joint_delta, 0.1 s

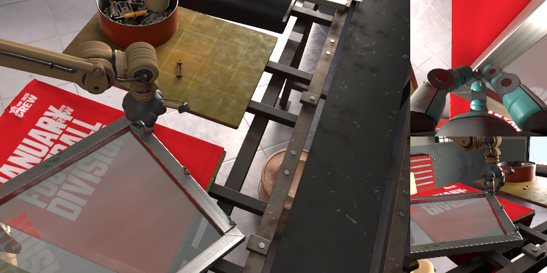R joints 13 62 117 0 90 142, 732 -158 56, 0 0 -100, -90 -43 0, 16, tips 0 -19 119, 15 9 122, -16 9 123. Torso joints 228. Camera 542 -850 1001, 27 52 -81, 92 -39 6

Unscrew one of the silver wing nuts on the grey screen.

R500498500500500463484t500503498i495497497m506496497
